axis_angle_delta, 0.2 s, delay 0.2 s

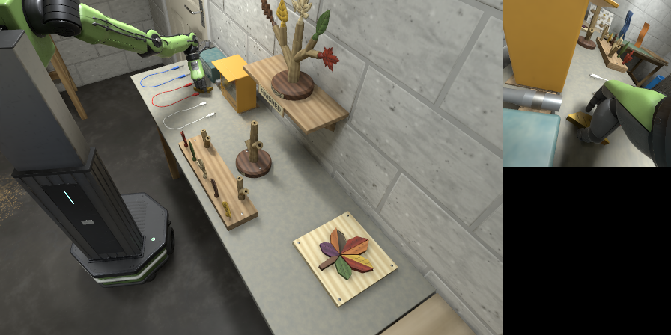R 385 -538 24, 1 -17 -99, -100 -5 0, 23, tips 15 20 125, 15 74 125, 6 43 75, -10 41 66. Base. Camera -949 -623 986, 64 -7 -77, -11 -99 0

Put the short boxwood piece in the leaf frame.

position: 0.0 0.0 -0.1; gripper: 1.5; thumb: 0.1 0.6 0.0; index: 0.0 -0.5 0.0; middle: 0.0 0.0 0.0; ring: 0.0 0.0 -0.1
base: 0.0 0.0 0.0
